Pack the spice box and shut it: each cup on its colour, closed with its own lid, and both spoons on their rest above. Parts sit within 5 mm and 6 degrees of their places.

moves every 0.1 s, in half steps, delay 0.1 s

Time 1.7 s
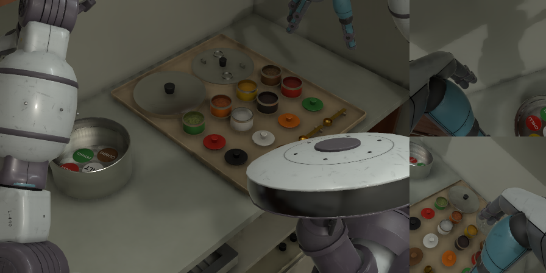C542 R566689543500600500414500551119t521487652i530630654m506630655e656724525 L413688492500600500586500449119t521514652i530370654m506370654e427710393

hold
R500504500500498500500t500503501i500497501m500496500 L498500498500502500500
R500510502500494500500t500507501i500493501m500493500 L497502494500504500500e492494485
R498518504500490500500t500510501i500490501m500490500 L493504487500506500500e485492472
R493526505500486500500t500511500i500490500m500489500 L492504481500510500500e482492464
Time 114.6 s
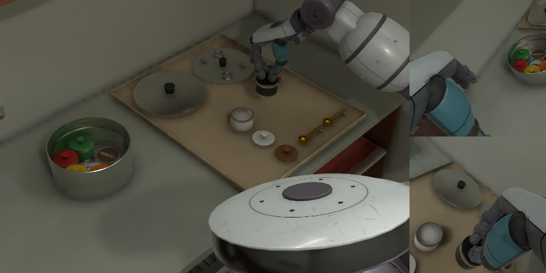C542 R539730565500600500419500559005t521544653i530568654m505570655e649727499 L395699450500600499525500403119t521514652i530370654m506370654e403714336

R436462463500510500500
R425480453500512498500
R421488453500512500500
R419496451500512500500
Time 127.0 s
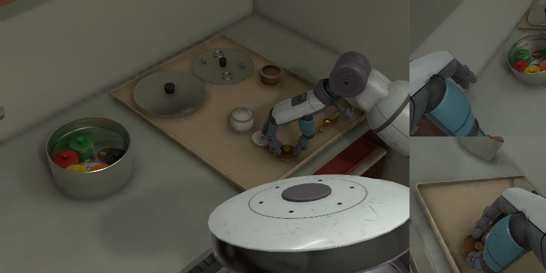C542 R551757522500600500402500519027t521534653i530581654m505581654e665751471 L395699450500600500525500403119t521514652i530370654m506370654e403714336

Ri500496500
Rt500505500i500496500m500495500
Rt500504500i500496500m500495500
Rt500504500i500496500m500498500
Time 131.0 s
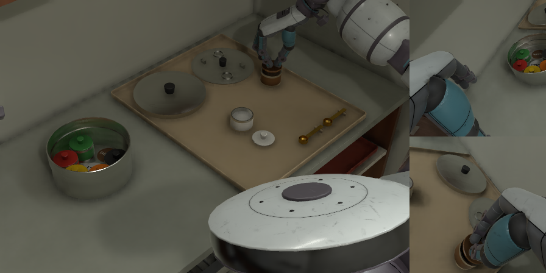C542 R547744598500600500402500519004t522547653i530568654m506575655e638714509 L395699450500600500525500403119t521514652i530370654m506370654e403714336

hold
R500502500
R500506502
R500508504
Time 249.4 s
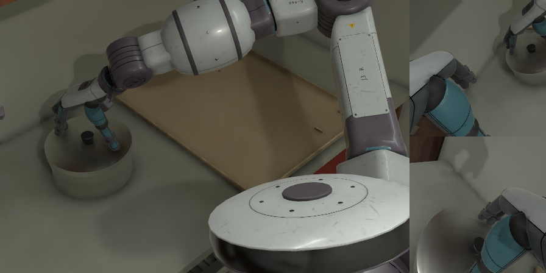C542 R432736509499600501408499539119t521486652i530629654m506630655e569655517 L395699450500600500525500403119t521514652i530370654m506370654e403714336

R500496500
R500494500
R500492500
R500488500
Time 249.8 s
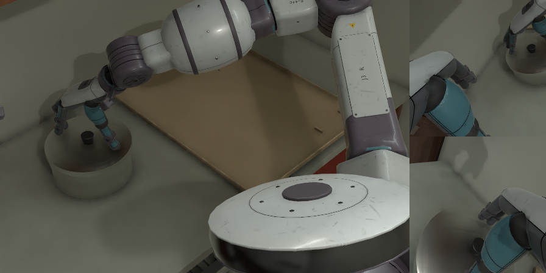C542 R432735509499600501408499539119t521486652i530629654m506630655e569654517 L395699450500600500525500403119t521514652i530370654m506370654e403714336

R500482500
R502474500
R502466500
R504450502
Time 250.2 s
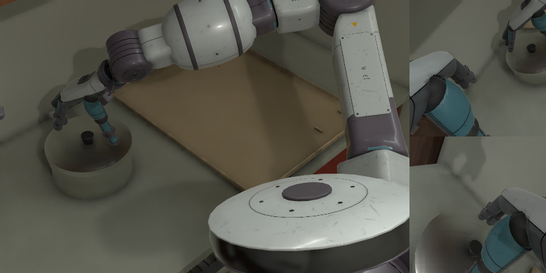C542 R433731509499600501408499539119t521486652i530629654m506630655e569653517 L395699450500600500525500403119t521514652i530370654m506370654e403714336

R506432503498500498500
R519428510
R538438522
R557456533
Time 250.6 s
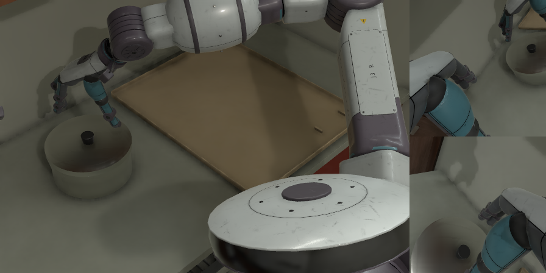C542 R435718510500600500408500539119t521487652i530629654m506630655e573650515 L395699450500600500525500403119t521514652i530370654m506370654e403714336

R568466538
R572474540
R574476541e574538508
R572478540
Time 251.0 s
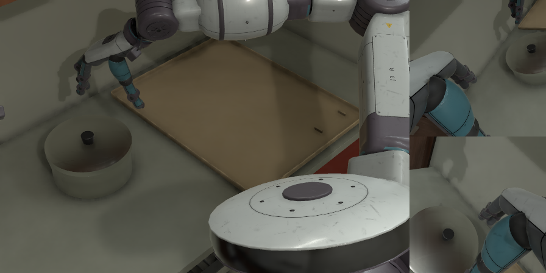C542 R449711518499600500408499539119t521487652i530629654m506630655e587654516 L395699450500600500525500403119t521514652i530370654m506370654e403714336

R572476542
R570478542
R564480537
R555484530
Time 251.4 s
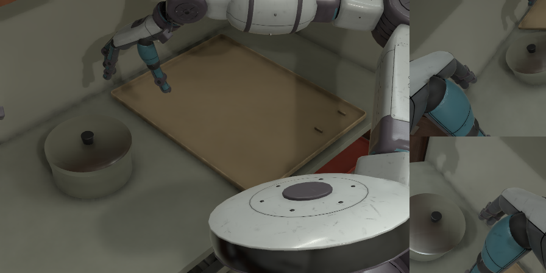C542 R462707525499600500408499539119t521487652i530629654m506630655e601662517 L395699450500600500525500403119t521514652i530370654m506370654e403714336

R544488523
R534490516
R525494513
R515496508
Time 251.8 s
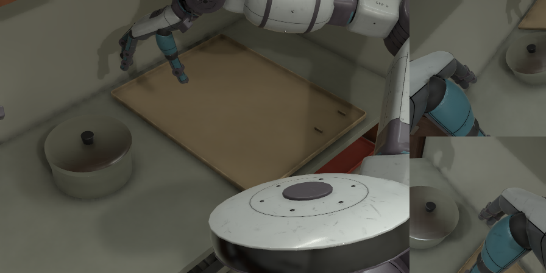C542 R471704530499600500408499538119t521487652i530629654m506630655e609668517 L395699450500600500525500403119t521514652i530370654m506370654e403713336

R506498505
hold
hold
hold
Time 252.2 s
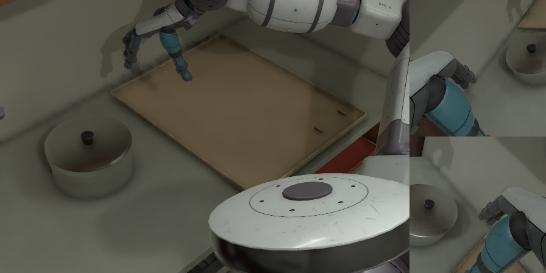C542 R473704531500600500408500539119t521487652i530629654m506630655e611670517 L395699450500600500525500403119t521514652i530370654m506370654e403713336

hold
hold
hold
hold
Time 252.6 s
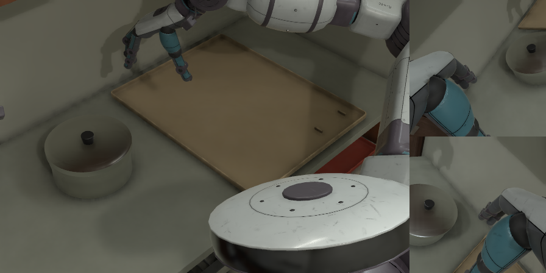C542 R473704531500600500408500539119t521487652i530629654m506630655e611669517 L395699450500600500525500403119t521514652i530370654m506370654e403713336

hold
hold
hold
hold
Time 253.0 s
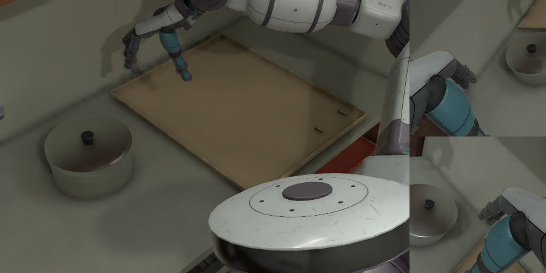C542 R473704531500600500408500539119t521487652i530629654m506630655e611669517 L395699450500600500525500403119t521514652i530370654m506370654e403713336

hold
hold
hold
hold
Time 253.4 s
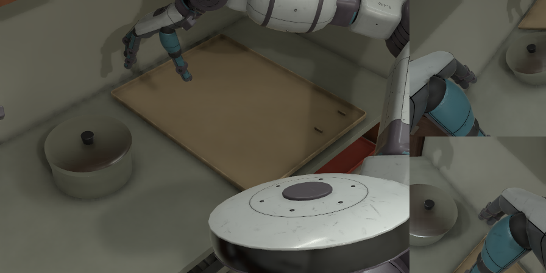C542 R473704531500600500408500539119t521487652i530629654m506630655e611669517 L395699450500600500525500403119t521514652i530370654m506370654e403713336

done
